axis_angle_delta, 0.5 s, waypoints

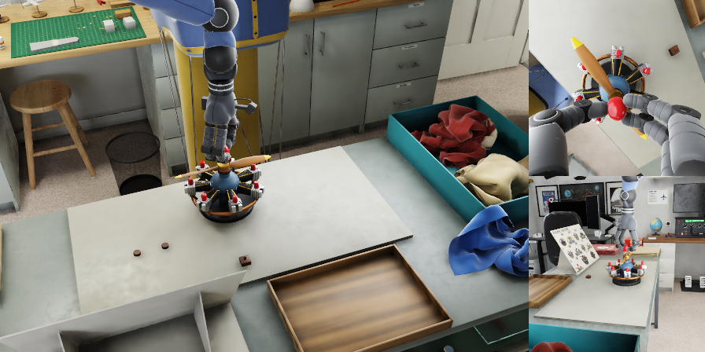R 692 -220 179, 6 -5 -100, 79 -61 8, 18, tips 0 -23 158, 15 18 161, -15 18 160. Base. Camera 1808 -509 1014, -74 26 -62, 35 94 -1

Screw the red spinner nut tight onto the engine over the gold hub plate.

position: 0.2 -0.1 -0.7; rotation: 0.80 0.17 -0.58 0.1; gripper: 0.4; thumb: 0.0 1.3 -0.6; index: 0.0 -1.4 -0.7; middle: 0.0 -1.4 -0.8
base: 0.0 0.0 0.0
